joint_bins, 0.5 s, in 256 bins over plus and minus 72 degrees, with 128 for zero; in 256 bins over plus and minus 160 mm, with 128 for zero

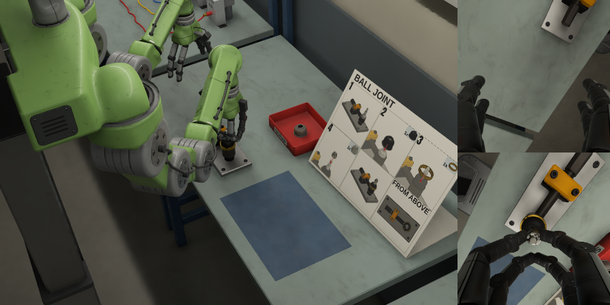R joints -47 31 12 68 124 143 135, 436 191 110, 0 1 -100, 80 60 0, 10, tips 18 -14 145, 18 13 145, -18 5 145, -18 -4 146. L joints 38 -3 75 41 61 -149 48, 442 480 181, 0 0 -100, -91 -42 0, 126, tips 18 74 146, 18 -74 146, -18 -74 147, -18 74 147. Torso joints 807. Base. Camera -70 -1061 1260, 27 69 -67, 90 -43 -8

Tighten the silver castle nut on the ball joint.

128 128 128 128 128 128 128 27 128 109 138 128 156 145 128 156 147 128 99 148 128 128 128 128 128 128 128 255 128 128 128 128 128 128 128 128 128 128 128 128 128 128 128 128
